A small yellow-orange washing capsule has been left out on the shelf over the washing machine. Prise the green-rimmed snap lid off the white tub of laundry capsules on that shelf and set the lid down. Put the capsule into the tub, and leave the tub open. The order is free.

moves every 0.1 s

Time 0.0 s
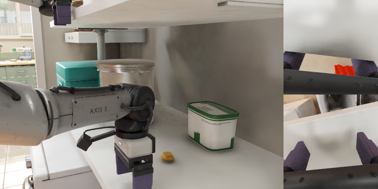C512 R494576382500600499461501592094e441517322 L436489466500600501540501408094e405463540

hold
B500495506
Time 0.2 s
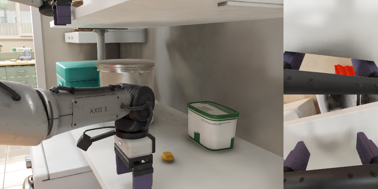C512 R494577382500600499461501592094e441517322 L436489466500600501540501408094e405463540

B500482520
B501466537
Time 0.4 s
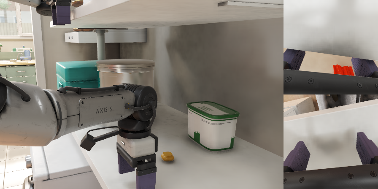C512 R497577383500600499458501591094e445517322 L435489465500600501544501410094e403463539

B500456548
B498455549
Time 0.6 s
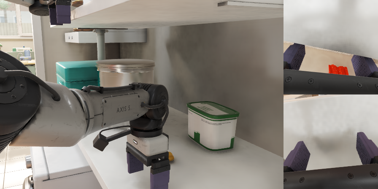C512 R503576384500600499451501587094e455517319 L435489461500600501550501414094e398463533

B497464540
B498480523
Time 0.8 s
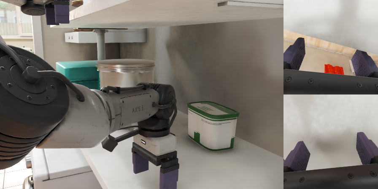C512 R507576384500600499446501584094e463517317 L435490458500600501555501416094e392463527

hold
hold
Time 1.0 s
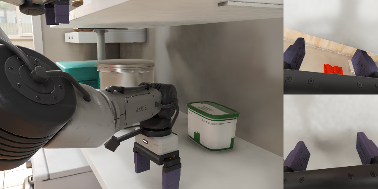C512 R507576385500600499446501584094e465517317 L434489458500600501555501417094e392463525

hold
hold
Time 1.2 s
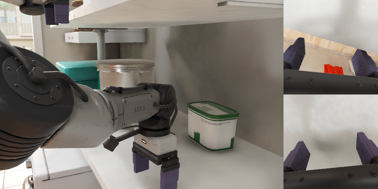C512 R506577385500600499446501584094e465517317 L434489458500600501555501417094e392463526

hold
hold
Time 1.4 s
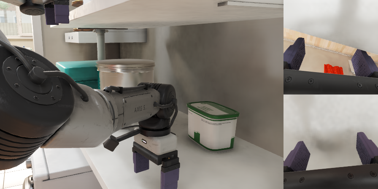C512 R506576385500600499446501584094e465517318 L434489458500600501555501417094e392463526

R497497501501496497500 L498499498499503500460e499496501
R495493503503491494500 L496499497498506501460e498492503
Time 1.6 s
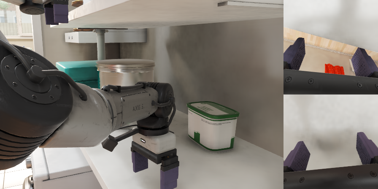C512 R506575386503600500442502582094e465517317 L434489458500600500553500415094e391462526

R494490503506485491500 L494498495497508501460e497489504
R495487502507480488500 L494497494495511501500e497493502
